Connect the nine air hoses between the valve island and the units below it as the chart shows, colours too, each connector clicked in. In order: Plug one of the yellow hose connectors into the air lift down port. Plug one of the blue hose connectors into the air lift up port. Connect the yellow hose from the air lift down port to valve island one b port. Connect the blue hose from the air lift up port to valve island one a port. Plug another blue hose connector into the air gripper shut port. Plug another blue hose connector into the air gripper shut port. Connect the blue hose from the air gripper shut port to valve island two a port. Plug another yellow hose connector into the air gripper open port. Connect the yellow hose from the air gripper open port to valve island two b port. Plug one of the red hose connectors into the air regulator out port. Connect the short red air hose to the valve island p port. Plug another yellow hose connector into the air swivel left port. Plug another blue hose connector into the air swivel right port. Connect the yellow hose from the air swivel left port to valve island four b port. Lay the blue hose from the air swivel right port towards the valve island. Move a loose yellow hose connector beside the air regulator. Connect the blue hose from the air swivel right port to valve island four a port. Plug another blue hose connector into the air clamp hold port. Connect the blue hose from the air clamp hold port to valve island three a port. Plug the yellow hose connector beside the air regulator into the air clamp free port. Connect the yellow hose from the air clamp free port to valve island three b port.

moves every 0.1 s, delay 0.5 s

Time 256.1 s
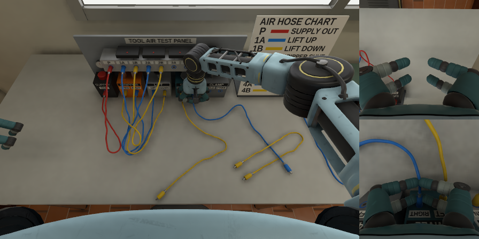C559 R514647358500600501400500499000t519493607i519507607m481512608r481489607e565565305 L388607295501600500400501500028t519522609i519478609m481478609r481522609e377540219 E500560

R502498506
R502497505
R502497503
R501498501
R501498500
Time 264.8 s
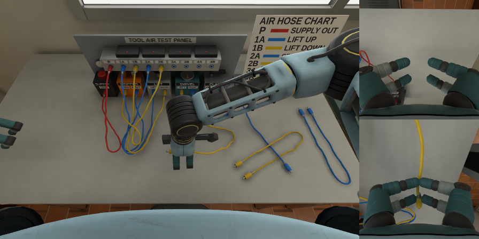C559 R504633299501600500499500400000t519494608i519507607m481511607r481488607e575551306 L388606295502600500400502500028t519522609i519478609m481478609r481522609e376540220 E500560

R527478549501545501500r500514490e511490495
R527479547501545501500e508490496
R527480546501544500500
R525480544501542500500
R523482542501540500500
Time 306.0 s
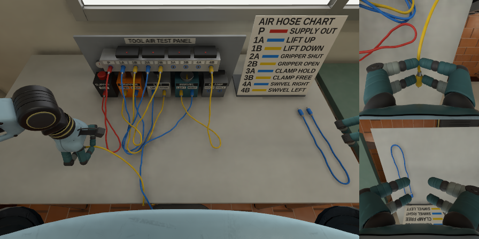C559 R612607297500600498400500499028t519478609i519522609m481522609r481478609e626553222 L432627298501600501500501400000t519507608i519492607m481489607r481512607e374557250 E500560

B501506506
B501508507
B500509507
R499499498 B501510508
B501510509
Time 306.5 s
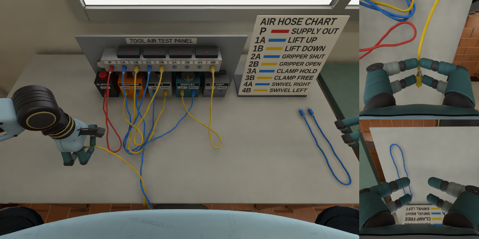C559 R612607297500600498400500499028t519478609i519522609m481522609r481478609e626553222 L432627298501600501500501400000t519507608i519492607m481489607r481512607e374557250 E500560

B501511510
B500511510
B501511510
B501510509
B501510509
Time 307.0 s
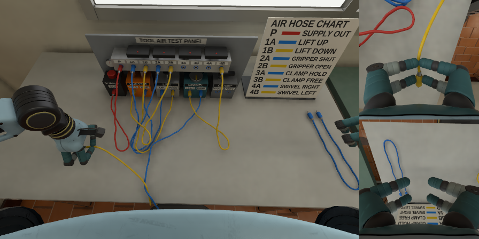C559 R612607297500600498400500499028t519478609i519522609m481522609r481478609e627553222 L432627298501600501500501400000t519507608i519492607m481489607r481512607e375557251 E500560

B500509508
B501508507
B501507506
R500500499 B500505505
B500504504
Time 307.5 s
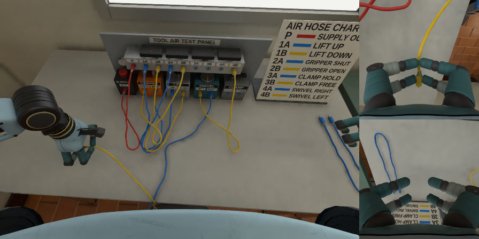C559 R613607297500600498400500499028t519478609i519522609m481522609r481478609e627553222 L432627298501600501500501400000t519507608i519492607m481489607r481512607e375557251 E500560

hold
hold
B500501501
B500502502
B500504504
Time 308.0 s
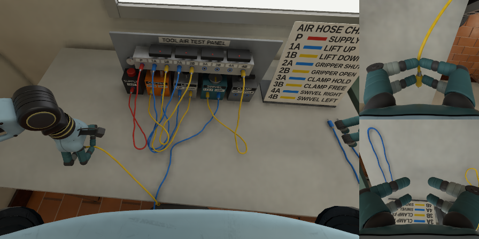C559 R613607297500600498400500499028t519478609i519522609m481522609r481478609e627553222 L432627298501600501500501400000t519507608i519492607m481489607r481512607e375557250 E500560

B500505505
B501506506
B501507506
B501509507
B500510508
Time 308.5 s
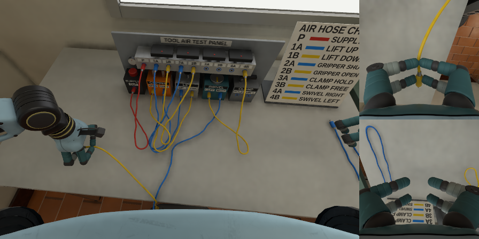C559 R612607297500600498400500499028t519478609i519522609m481522609r481478609e626553222 L432627298501600501500501400000t519507608i519492607m481489607r481512607e374557250 E500560

B501510509
B501510510
B501511510
B501511510
B501511510
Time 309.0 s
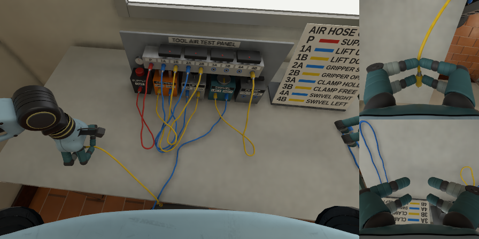C559 R612607297500600498400500499028t519478609i519522609m481522609r481478609e626553222 L432627298501600501500501400000t519507608i519492607m481489607r481512607e374557250 E500560

B501511510
B500510509
B500509508
B501509508
B501508507
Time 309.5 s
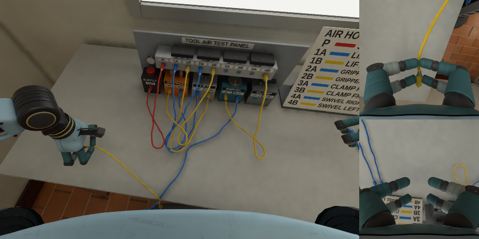C559 R612607297500600498400500499028t519478609i519522609m481522609r481478609e627553222 L432627298501600501500501400000t519507608i519492607m481489607r481512607e375557251 E500560

B501507506
B500506505
B500504504
B500503503
hold
